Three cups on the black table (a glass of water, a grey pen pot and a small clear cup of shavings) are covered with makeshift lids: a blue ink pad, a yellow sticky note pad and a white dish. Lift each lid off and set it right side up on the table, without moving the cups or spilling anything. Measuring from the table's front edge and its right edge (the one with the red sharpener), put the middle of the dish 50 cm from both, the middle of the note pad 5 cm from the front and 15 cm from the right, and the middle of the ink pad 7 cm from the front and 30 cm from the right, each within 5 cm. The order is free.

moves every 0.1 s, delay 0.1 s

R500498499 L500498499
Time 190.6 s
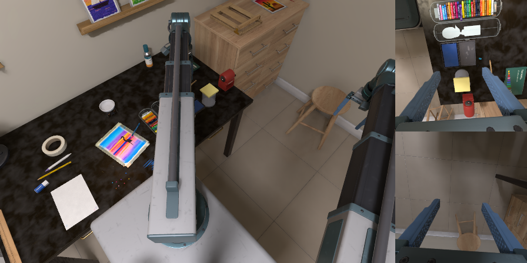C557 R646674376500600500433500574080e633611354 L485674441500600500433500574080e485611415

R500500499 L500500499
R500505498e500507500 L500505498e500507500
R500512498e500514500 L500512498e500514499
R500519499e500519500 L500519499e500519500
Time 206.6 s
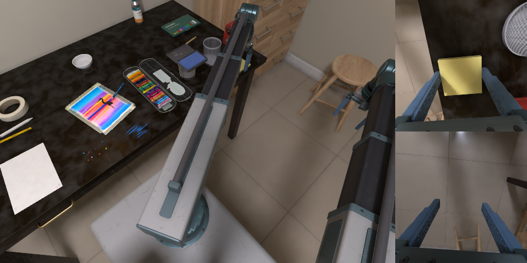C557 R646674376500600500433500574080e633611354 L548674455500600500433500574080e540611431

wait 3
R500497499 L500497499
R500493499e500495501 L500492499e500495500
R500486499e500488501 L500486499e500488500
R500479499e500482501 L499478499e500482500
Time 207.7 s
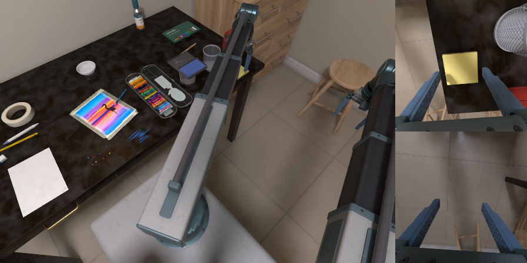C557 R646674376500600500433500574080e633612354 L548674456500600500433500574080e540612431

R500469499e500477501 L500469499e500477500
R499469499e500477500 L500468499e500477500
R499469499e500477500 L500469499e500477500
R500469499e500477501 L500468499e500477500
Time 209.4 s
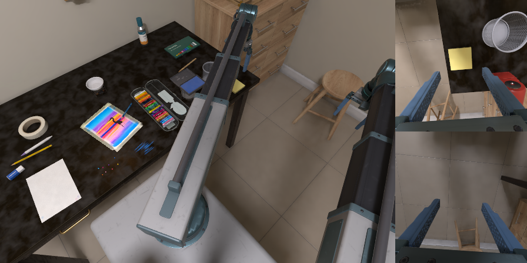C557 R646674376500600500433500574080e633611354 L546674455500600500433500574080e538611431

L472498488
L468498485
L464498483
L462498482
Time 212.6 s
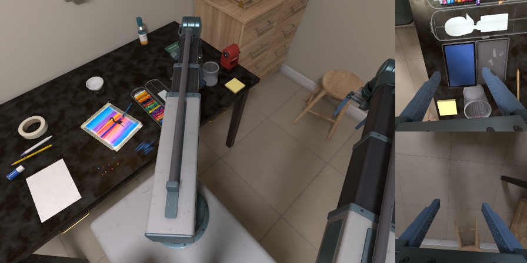C557 R646674376500600500433500574080e633611354 L495674434500600500433500574080e494611409

R500501498 L500501499
R500502499 L500502499
R500502499 L500502499
R500503499 L500503499
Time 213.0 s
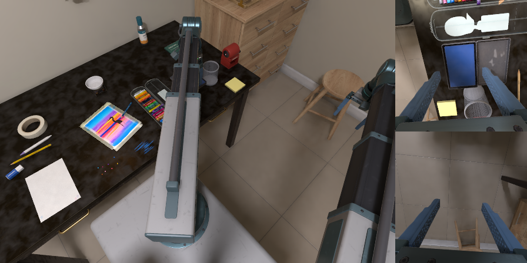C557 R646674376500600500433500574080e633611354 L495674434500600500433500574080e494611408

R500503499 L500503499
R500503499 L500503499
R499503499 L500503498
R499503498 L500503498
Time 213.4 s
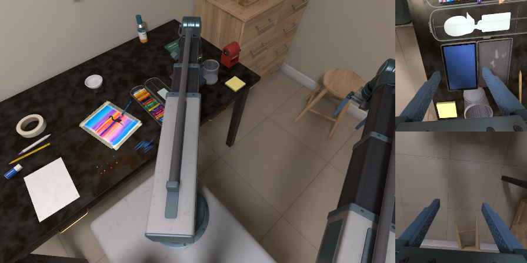C557 R646674376500600500433500574080e633611354 L495674434500600500433500574080e494611409

R500504499 L500503499
R500504499 L500503499
R500504499 L500503499
R500503498 L500503499
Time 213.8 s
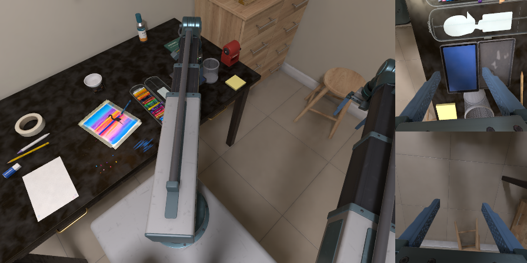C557 R646674376500600500433500574080e633611354 L495674434500600500433500574080e494611408

R500503499 L500502499
R500502499 L500502499
R500502499 L499502499
R500501499 L499501499
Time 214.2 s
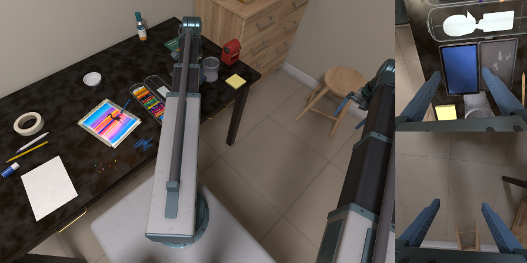C557 R646674376500600500433500574080e633611354 L495674434500600500433500574080e494611408

R500501499 L500501498
hold
R500500498 L500499499
hold
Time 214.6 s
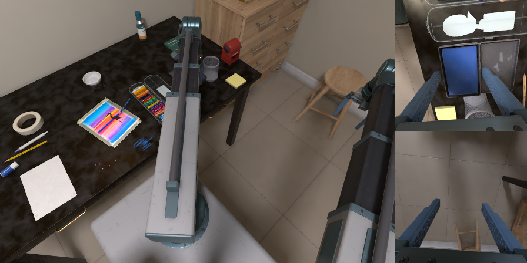C557 R646674376500600500433500574080e633611354 L495674434500600500433500574080e494611408

hold
hold
L500498499
R500499499 L500499499
R500500499 L500500499
R500500499 L500500498
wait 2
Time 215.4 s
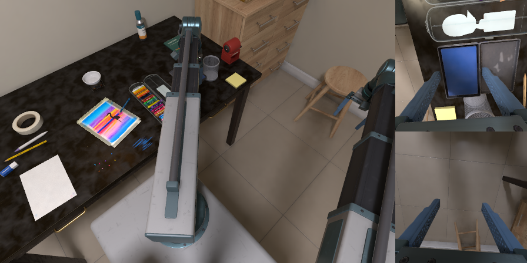C557 R646674376500600500433500574080e633611354 L495674434500600500433500574080e494611408

R500499499
hold
hold
L500498499500500500495
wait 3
L500498499500500500495
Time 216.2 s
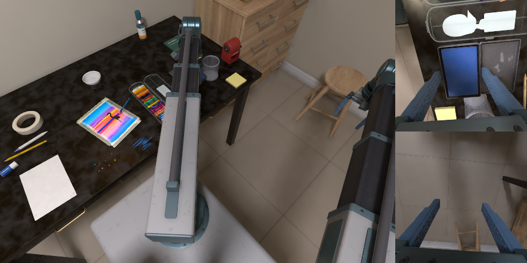C557 R646674376500600500433500574080e633611354 L495674434500600500433500574075e494611408

L500498499500500500495
L500498499501500500495
hold
L500498499500500500495
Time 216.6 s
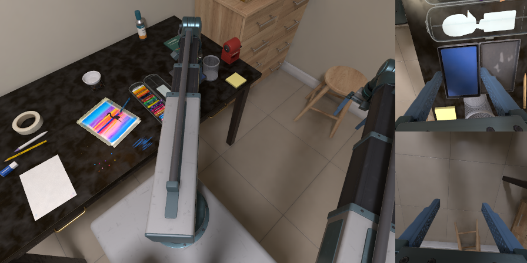C557 R646674376500600500433500574080e633611354 L495674434500600500433500574072e494611408

hold
hold
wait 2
R500494499e500496500 L500494499e500496500
R499486499e500488500 L500486499e500488500
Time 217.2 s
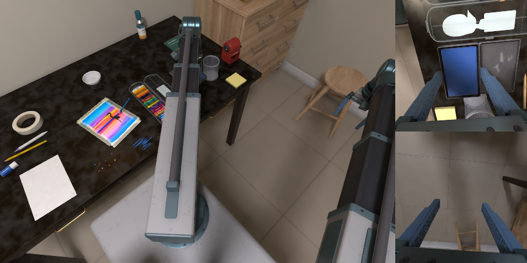C557 R646674376500600500433500574080e633611354 L495674434500600500433500574072e494611409

R499480499e500482500 L500480499e500482500
R500480499e500482500 L500480498e500482500
R500487499e501489500 L500487498e500489500
L500494499
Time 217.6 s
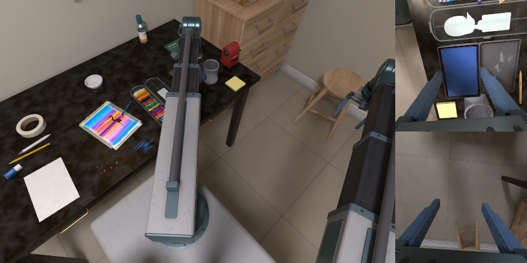C557 R646674376500600500433500574080e633612354 L495674434500600500433500574072e494612409

hold
hold
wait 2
L500498498500499500500
L501498498500498500500
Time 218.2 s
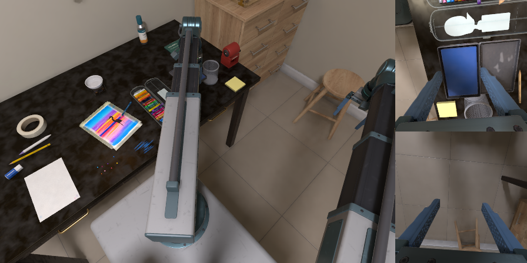C557 R646674376500600500433500574080e633611354 L495674434500600500433500574072e494611409

L503498499500497500500
L504498499501495500500
L504498500501493500500
L505498500500492500500
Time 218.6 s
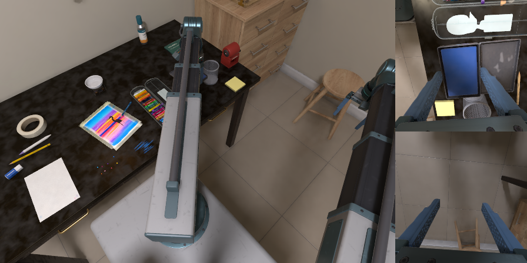C557 R646674376500600500433500574080e633611354 L496674434500600500429500570072e495611408

L506498500500491500500
L507498499500490500500
L508498499500488500500
L509498500500487500500
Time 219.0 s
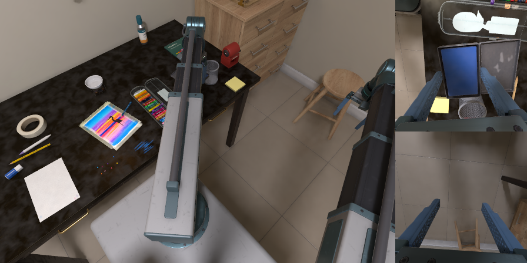C557 R646674376500600500433500574080e633611354 L499674434500600500420500560072e497611409

L509498501500486500500
L510498501500485500500
L511498501500484500500
L511498500501484500500
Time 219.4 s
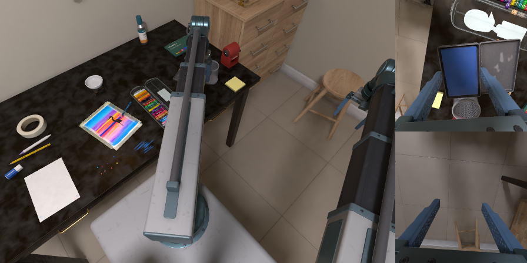C557 R646674376500600500433500574080e633611354 L502674435500600500410500544072e500611410

L511498500501484500500
L511498500500483500500
L512498500500483500500
L512498500500482500500
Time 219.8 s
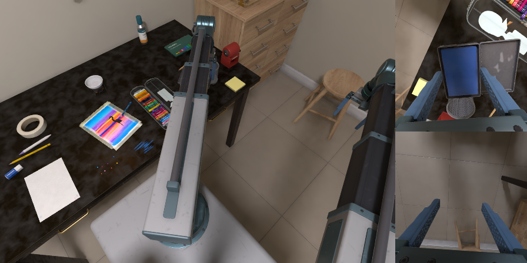C557 R646674376500600500433500574080e633611354 L508674436499600500402499518072e504611410

L511498500500482499500
L511498500500482499500
L512498500500483500500
L512498500500483500500
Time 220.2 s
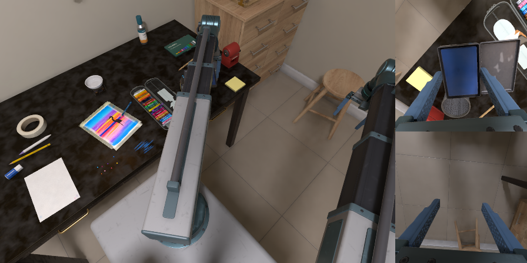C557 R646674376500600500433500574080e633611354 L512674436500600500400500491072e508611411

L511498500500483500500
L512498500501484500500
L512498499501485500500
L511498499500485500500
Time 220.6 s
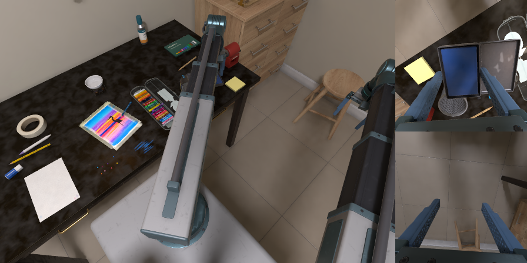C557 R646674376500600500433500574080e633611354 L517674437500600500404500471072e512611412

L509498500500485500500
L508498501500486500500
L508498501500488500500
L508498500500489500500
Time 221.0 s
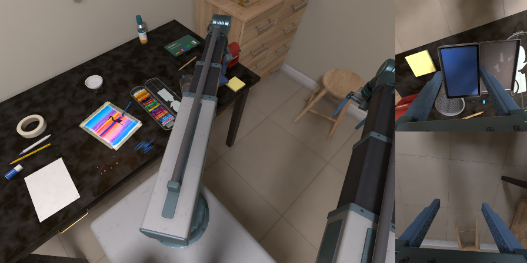C557 R646674376500600500433500574080e633611354 L521674437500600500414500449072e516611412

L507498499500490500500
L506498499500491500500
L504498500500493500500
L503498501500494500500
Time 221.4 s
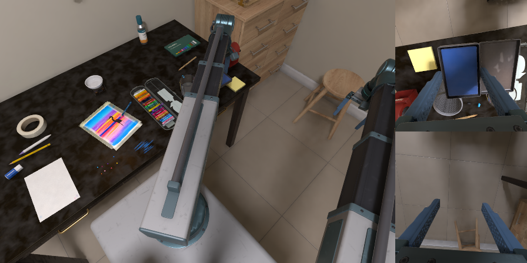C557 R646674376500600500433500574080e633611354 L524674438500600500422499437072e519611413

L502498500500496500500
L502498499500498500500
hold
hold
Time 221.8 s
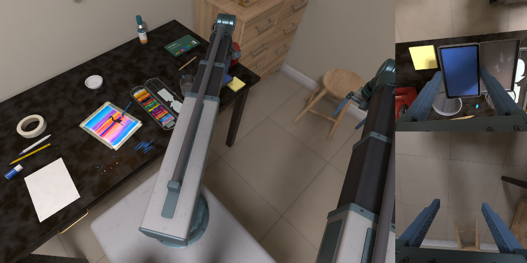C557 R646674376500600500433500574080e633611354 L525674438500600499425499433072e520611413

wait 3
R500502499e501504500 L499502499e500504499
R500509499e501511500 L499509499e500511499
R500517499e501518500 L500517499e500518499
R500523498e500522500 L500523499e500522499
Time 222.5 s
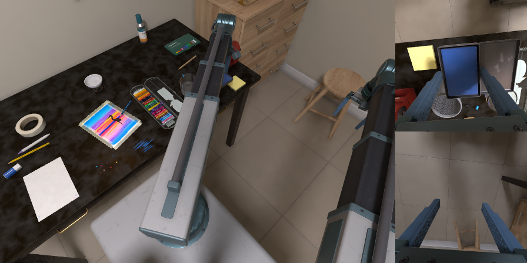C557 R646674376500600500433500574080e633610354 L525674438500600499425499433072e519610413

R500528498e500523500 L500528499e500523499
R500528499e500523500 L500527499e500523499
R500527499e501523501 L500527499e500523499
R500527499e500523501 L500526499e500523499
